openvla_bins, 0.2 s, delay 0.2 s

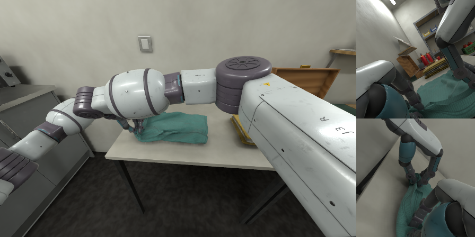R -208 60 597, 26 80 54, 29 -60 75, 0, tips 26 52 152, 30 73 154, 5 58 153. L -213 -26 717, 60 66 44, -80 53 29, 0, tips 23 -51 151, 32 -70 155, 6 -66 153. Base. Head 3 35. Camera 442, 0 -82 -57

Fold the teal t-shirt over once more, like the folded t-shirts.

128 128 128 128 128 128 0 128 128 128 128 128 128 128 128 128 128 128 128 128 128 128 0 128 128 128 128 128 128 128 128 128 128 128 128 128 128
